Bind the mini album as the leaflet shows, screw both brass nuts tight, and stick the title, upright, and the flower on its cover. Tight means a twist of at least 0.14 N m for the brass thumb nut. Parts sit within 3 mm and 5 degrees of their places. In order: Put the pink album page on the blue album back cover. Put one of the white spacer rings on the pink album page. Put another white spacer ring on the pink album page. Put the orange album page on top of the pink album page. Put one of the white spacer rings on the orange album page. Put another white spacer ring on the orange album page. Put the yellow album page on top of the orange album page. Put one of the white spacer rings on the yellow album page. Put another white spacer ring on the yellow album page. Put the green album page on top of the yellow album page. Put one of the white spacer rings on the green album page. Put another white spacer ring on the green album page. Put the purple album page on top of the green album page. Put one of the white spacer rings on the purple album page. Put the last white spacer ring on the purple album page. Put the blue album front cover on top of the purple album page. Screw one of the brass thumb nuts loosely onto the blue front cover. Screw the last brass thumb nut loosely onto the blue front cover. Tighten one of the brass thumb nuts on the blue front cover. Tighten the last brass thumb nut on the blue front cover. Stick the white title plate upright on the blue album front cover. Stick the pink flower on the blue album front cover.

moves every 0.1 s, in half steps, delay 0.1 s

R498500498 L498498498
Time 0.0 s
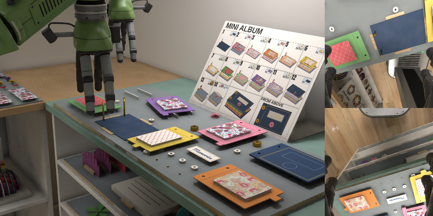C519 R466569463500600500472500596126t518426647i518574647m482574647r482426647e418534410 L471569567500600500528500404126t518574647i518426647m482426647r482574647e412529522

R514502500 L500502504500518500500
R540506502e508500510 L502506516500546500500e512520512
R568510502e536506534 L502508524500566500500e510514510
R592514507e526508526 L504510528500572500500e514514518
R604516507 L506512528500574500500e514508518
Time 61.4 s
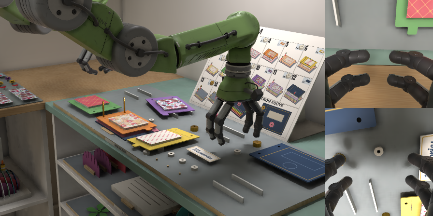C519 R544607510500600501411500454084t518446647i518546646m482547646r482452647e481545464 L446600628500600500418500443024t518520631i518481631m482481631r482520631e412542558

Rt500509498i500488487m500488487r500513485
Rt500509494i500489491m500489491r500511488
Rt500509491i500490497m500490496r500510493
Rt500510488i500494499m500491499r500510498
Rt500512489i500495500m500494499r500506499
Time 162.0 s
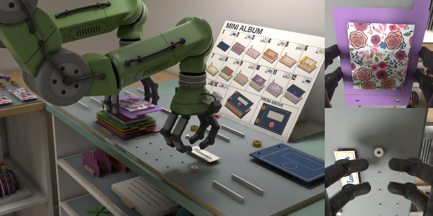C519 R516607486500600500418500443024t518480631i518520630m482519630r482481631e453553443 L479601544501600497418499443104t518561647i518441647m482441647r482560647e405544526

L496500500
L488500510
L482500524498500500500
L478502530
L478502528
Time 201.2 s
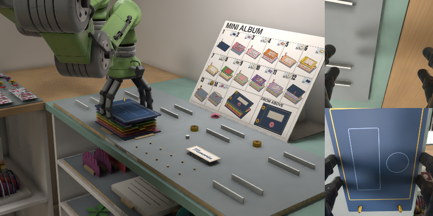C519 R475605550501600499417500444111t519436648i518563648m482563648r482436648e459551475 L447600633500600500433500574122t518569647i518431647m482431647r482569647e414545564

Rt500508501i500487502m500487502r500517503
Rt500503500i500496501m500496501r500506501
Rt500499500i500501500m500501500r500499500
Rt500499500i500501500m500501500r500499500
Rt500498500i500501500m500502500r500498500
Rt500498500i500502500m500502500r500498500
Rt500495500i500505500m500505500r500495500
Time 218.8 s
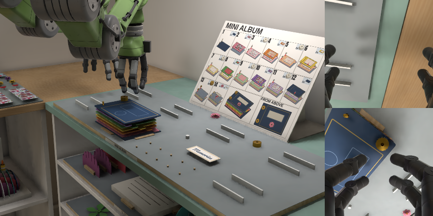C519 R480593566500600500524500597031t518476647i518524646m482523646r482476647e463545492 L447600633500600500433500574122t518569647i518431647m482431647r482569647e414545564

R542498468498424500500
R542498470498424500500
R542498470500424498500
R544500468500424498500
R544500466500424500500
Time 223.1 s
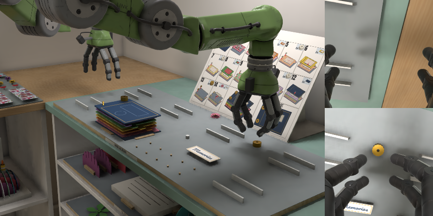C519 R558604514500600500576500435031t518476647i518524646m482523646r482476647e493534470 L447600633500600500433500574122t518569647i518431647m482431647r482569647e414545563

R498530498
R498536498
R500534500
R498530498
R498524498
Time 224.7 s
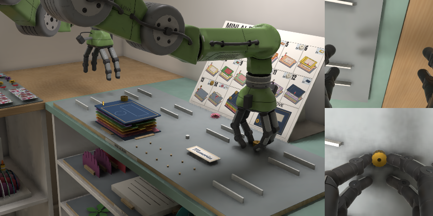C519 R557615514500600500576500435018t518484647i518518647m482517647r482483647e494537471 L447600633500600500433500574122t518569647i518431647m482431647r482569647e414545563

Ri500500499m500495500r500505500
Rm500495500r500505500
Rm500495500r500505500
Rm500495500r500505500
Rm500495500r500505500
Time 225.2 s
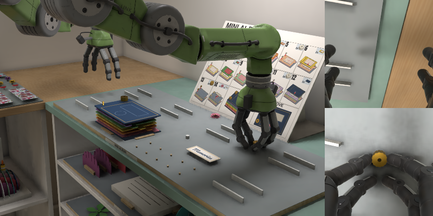C519 R557615514500600500576500435019t518484647i518519647m482510647r482490647e494537471 L447600633500600500433500574122t518569647i518431647m482431647r482569647e414545563

Rm500497500r500502500
Rt500505498i500494498m500495497r500505497
Rt500508497i500488496m500490494r500511494
Rt500511495i500484494m500486492r500514492
Rt500510497m500487494
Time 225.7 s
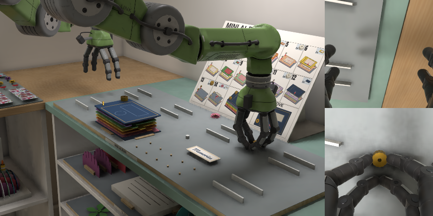C519 R557615514500600500576500435017t518485646i518518646m482506646r482494646e494537471 L447600633500600500433500574122t518569647i518431647m482431647r482569647e414545563

Rt500510496i500486495r500513494
hold
hold
hold
hold
R500488498
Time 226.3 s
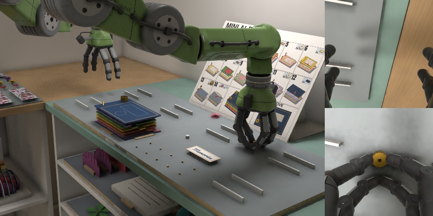C519 R557615514500600500576500435015t518486646i518517646m482506646r482495646e494537471 L447600633500600500433500574122t518569647i518431647m482431647r482569647e414545563

R500474498
R500456498
R496440498
R492424500
R482420504498496500500
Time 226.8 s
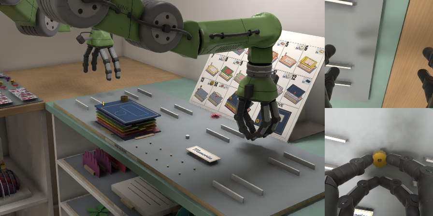C519 R557607514500600500576500435015t518486646i518517646m482506646r482495646e493535470 L447600633500600500433500574122t518569647i518431647m482431647r482569647e414545564

R452440518498486502500
R420466531500474502500
R400484539500468502500e446498498 Le502502502
R392494539498468502500
R390500541498468502500
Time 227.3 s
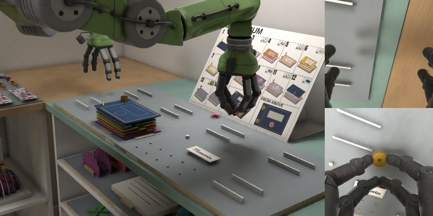C519 R543594520501600500585500448015t518486646i518517646m482506646r482495646e483533469 L447600633500600500433500574122t518569647i518431647m482431647r482569647e414545564

R392502541500468502500
R394500541500468502500
R394500539500468502500
R394500539500468502500
R394500541502468502500
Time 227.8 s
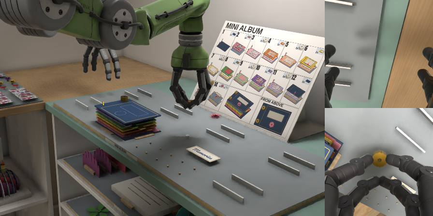C519 R515594531501600499597499475015t518486646i518517646m482506646r482495646e470534468 L447600633500600500433500574122t518569647i518431647m482431647r482569647e414545564

R394500539502468502500
R394498539500468502500
R394498539500468502500
R394500541500468502500
R396500541502468502500
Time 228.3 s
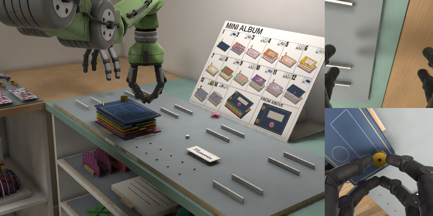C519 R487594543500600499600500504015t518486646i518517646m482506646r482495646e462535470 L447600633500600500433500574122t518569647i518431647m482431647r482569647e414545564

R398498539502470502500
R408498533502472502500
R424498527502476502500
R454498516
R484498504500496500500
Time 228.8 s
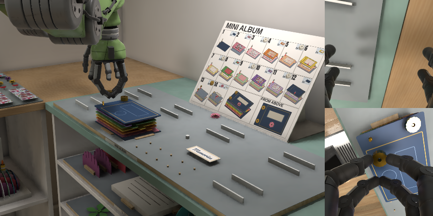C519 R462594553500600500595500530015t518486646i518517646m482506646r482495646e456534476 L447600633500600500433500574122t518569647i518431647m482431647r482569647e414545564

R500498498
hold
R500498496502500502500
hold
R498504502
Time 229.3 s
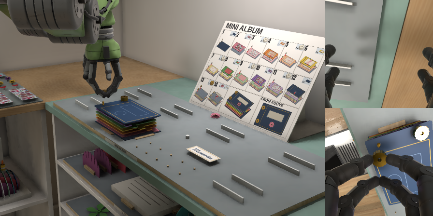C519 R460594554500600500595500532015t518486646i518517646m482506646r482495646e455534477 L447600633500600500433500574122t518569647i518431647m482431647r482569647e415545564

R496514510
R494520510
R496520506
R498518500
R498516498
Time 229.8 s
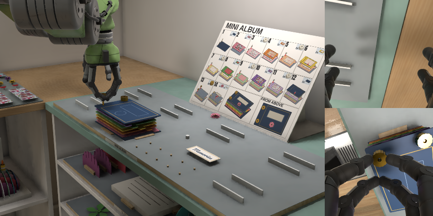C519 R459597556500600500595500532015t518486646i518517646m482506646r482495646e455535479 L447600633500600500433500574122t518569647i518431647m482431647r482569647e414545564

R498514496
R500512496
R500510498
hold
hold
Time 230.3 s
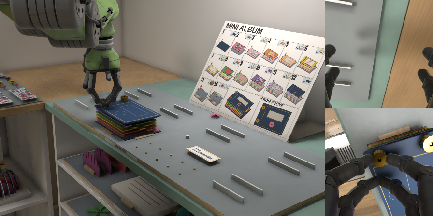C519 R459601556500600500595500532015t518486646i518517646m482506646r482495646e455536479 L447600633500600500433500574122t518569647i518431647m482431647r482569647e414545564

hold
hold
hold
hold
R500496496
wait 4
R500500498t500514494i500479491m500481490r500519490
R498502498500508500500t500515493i500476489m500479488r500521488
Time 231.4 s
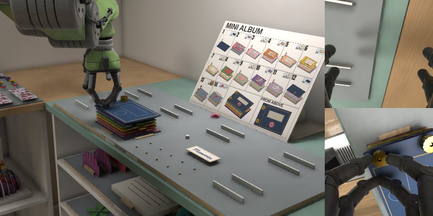C519 R459602556500600500595500532015t518486646i518517646m482506646r482495646e455536479 L447600633500600500433500574122t518569647i518431647m482431647r482569647e414545564

R494500496500546500500t500516493m500478488r500522488
R488500496500588500500
R484500498500608500500
R482500502500614500500
R484500506500614500500
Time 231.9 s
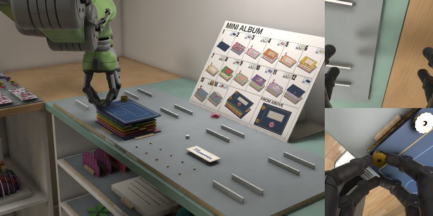C519 R456602556500600500598500480015t518486646i518516646m482505645r482495645e454538479 L447600633500600500433500574122t518569647i518431647m482431647r482569647e414545564

R486500508500614500500
R488500510500614500500
R492500512500614500500
R494498514500614500500
R498498514500614500500
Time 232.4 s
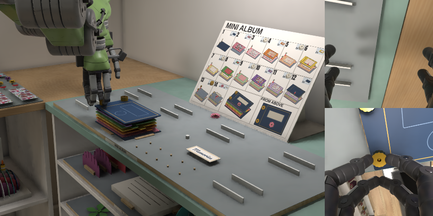C519 R453602559500600500532500405015t518486646i518516646m482505645r482495645e453541482 L447600633500600500433500574122t518569647i518431647m482431647r482569647e415545564

R502500514500612500500
R506500514500612500500
R508498512500614500500
R512498510502614500500
R514500506502614500500
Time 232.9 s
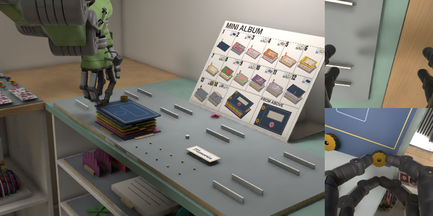C519 R454602564500600499435500424015t518486646i518516646m482505645r482495645e453542486 L447600633500600500433500574122t518569647i518431647m482431647r482569647e414545564

R516498504500614500500
R516498500500614500500
R516500498500614500500
R516500494500612500500
R516498490500612500500
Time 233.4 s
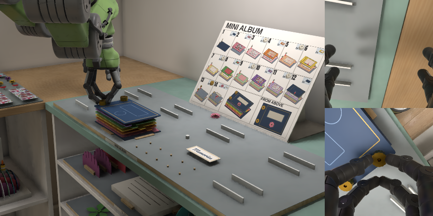C519 R458602565500600500402500518015t518486646i518516646m482505645r482495645e455544488 L447600633500600500433500574122t518569647i518431647m482431647r482569647e414545564

R514498488500614500500
R512500486500614500500
R508498484500614500500
R504498482500614498500
R500500482500614498500
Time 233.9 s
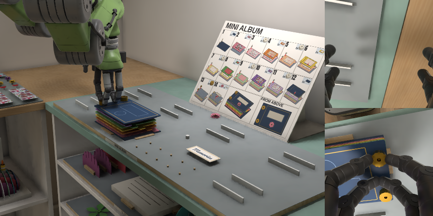C519 R462602562499600500465500594015t518485646i518516646m482505645r482495645e456547485 L447600633500600500433500574122t518569647i518431647m482431647r482569647e414545564

R498500482502606500500
R498498488502568500500
R498498494500526500500
hold
hold
